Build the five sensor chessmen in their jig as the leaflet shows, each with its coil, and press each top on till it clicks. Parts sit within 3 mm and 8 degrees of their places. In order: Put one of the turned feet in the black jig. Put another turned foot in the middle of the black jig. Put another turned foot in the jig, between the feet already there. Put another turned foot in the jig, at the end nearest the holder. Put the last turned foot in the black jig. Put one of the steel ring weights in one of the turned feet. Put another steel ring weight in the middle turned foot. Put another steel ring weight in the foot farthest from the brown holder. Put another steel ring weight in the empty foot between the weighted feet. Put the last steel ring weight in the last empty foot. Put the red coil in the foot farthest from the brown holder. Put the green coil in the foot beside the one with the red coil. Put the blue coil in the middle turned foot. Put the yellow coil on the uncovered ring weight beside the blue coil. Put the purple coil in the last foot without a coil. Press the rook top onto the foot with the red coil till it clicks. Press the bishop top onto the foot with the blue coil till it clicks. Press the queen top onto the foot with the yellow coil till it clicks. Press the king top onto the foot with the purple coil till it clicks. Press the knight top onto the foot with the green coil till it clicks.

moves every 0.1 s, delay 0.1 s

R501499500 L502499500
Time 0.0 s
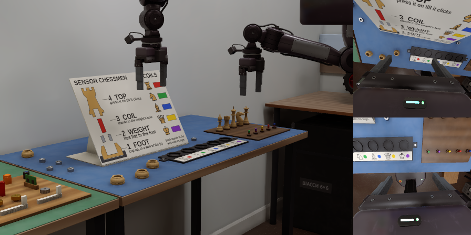C510 R564564718500600500558500582110e652531708 L477552665500600500558500582110e511456605

R501502500 L502501500
R502508500e498508500 L501507500e500509503
R502515500e498517500 L501515500e500517503
R502521501e498521500 L502521500e500522503
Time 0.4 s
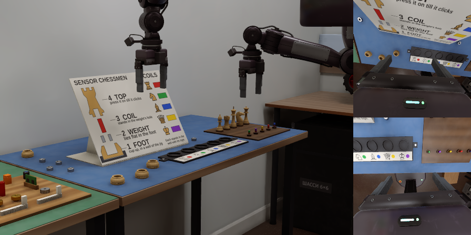C510 R565566718500600500558500582110e652532708 L477555665500600500558500582110e511458605

R501525501e499521500 L501524501e499523504
R501524500e499521500 L501522501e500522504
R502521500e498520500 L502520500e500522503
R502518500e498520500 L502518500e500521502
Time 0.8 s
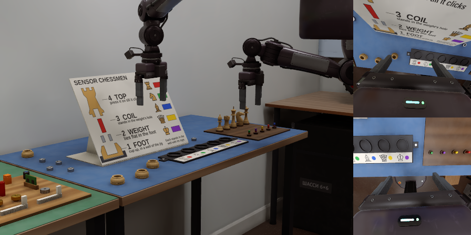C510 R564577718500600500558500582110e652542708 L476565666500600500558500582110e511468606

R502518500e498520500 L502518499e500520502
R501519500e497520500 L502518500e500520503
R501520500e497520499 L502519500e500521503
R501517500e497520499 L501517500e500520502
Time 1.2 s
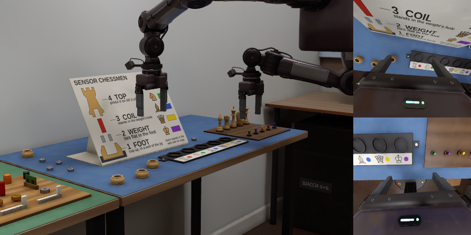C510 R565586718500600500558500582110e652551708 L477574665500600500558500582110e511477606

R501510500e496518500 L501510500e500515502
hold
hold
hold
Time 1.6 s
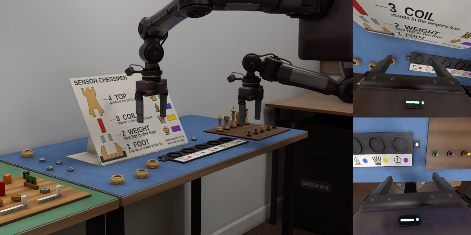C510 R564590718500600500558500582110e652558708 L476578665500600500558500582110e511483605

L502500500
hold
L501500499500501500460
L502502495500503501460
L502506489500506501460
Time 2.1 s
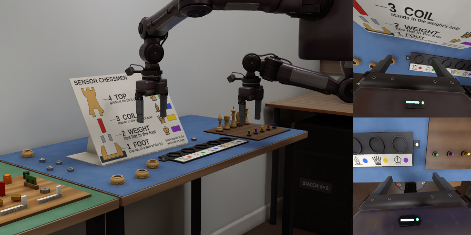C510 R564590718500600500558500582110e652558708 L477578665500600500558500581110e511483605

L502511481500510500500
L502514475500514500460
L502517471500516500464
L503518469500517500500
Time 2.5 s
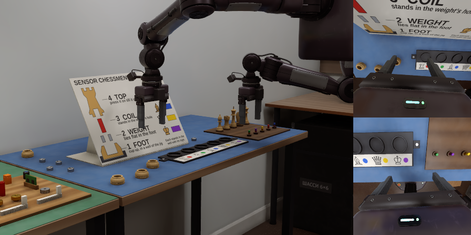C510 R564590718500600500558500582110e652558708 L477583657500600500570500571075e512484599

L502518469500517500500
L502518470500517500500
L502518473500516500500
L502517476500513500500
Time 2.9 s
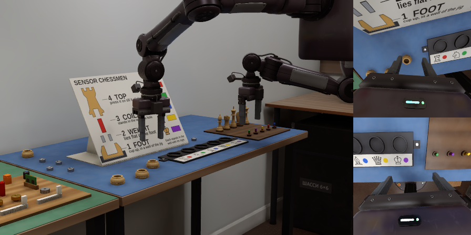C510 R564590718500600500558500582110e652558708 L477592644500600500586500551054e514486591

L502515482500510501500
L502513489500506501500
L502510495500503500500e497501506
L501506499e497499507
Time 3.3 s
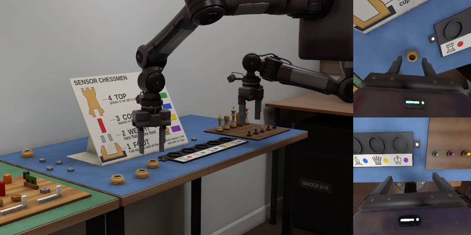C510 R564590718500600500558500582110e652558708 L478599635500600500593500536054e516488587

Le499502503
hold
hold
hold
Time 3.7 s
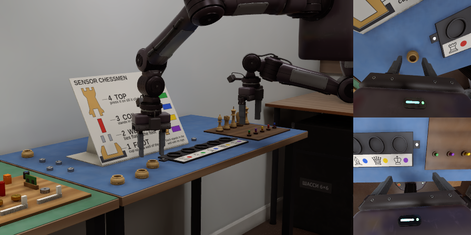C510 R564590718500600500558500582110e652558708 L477601635500600500594500535054e516488588

hold
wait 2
L502498501
hold
hold
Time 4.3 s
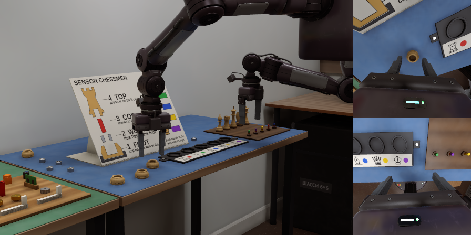C510 R564590718500600500558500582110e652558708 L478601635500600500594500535054e516488588

L502499500
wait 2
L503504499
L504511498
L503513499
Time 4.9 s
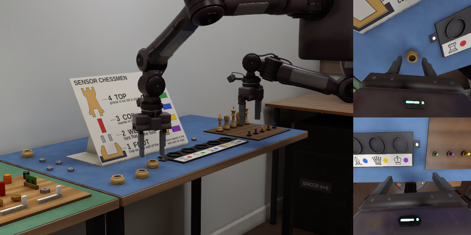C510 R564590718500600500558500582110e652558708 L478602635500600500594500535054e516488588

L501513500500500501460
L501508500500500501460
L502503500500500500460
hold
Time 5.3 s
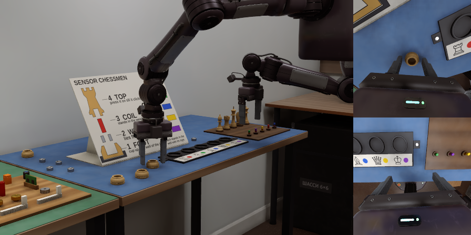C510 R564590718500600500558500582110e652558708 L478607635500600500594500535054e515490590

hold
L501499500500500500460
L501499500500500500490
L501499500500500500490
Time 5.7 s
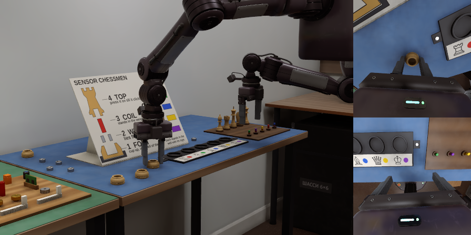C510 R564590718500600500558500582110e652558708 L479608635500600500594500535038e515491590

L501499500500500500490
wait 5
L502496501
L502493501
L503489504
L507487510
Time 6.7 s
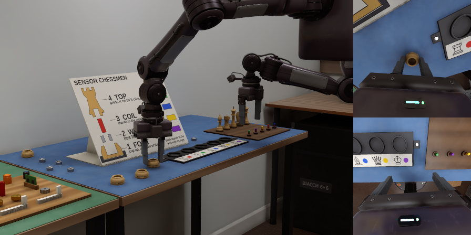C510 R564590718500600500558500582110e652558708 L479606635500600500594500535038e515490589

L513486522
L518486532e494496515
L522488538e493496520
L523492540e493501523
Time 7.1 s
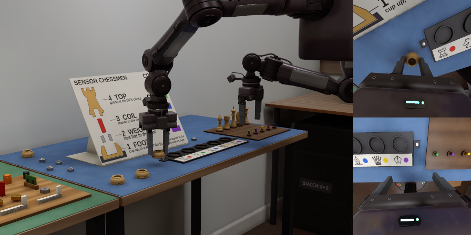C510 R564590718500600500558500582110e652558708 L483601644500600500594500535038e514488591

L522494538e493502526
L520496533
L515500525
L512504517
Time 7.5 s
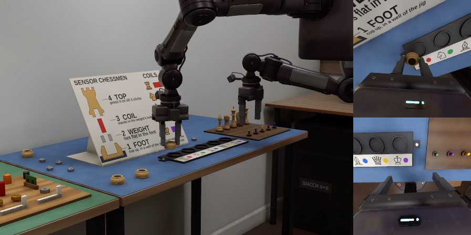C510 R564590718500600500558500582110e652557708 L492598661500600500594500535038e512488601

L507505509
L503506503
L501504500
hold
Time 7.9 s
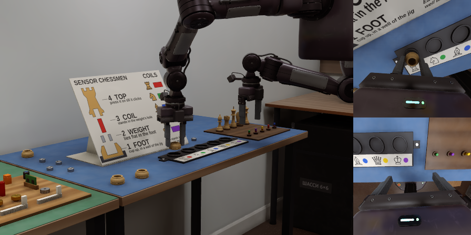C510 R564590718500600500558500582110e652557708 L495601665500600500594500535038e511490605

hold
hold
hold
L501503500
L500508499
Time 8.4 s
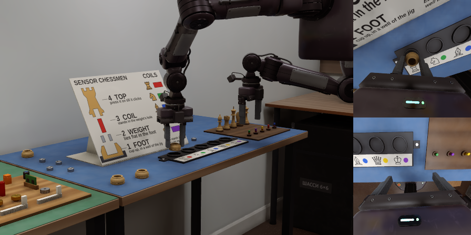C510 R564590718500600500558500582110e652557708 L495601665500600500594500535038e511491605

L500509499
L501507500
L501504500
L501503500
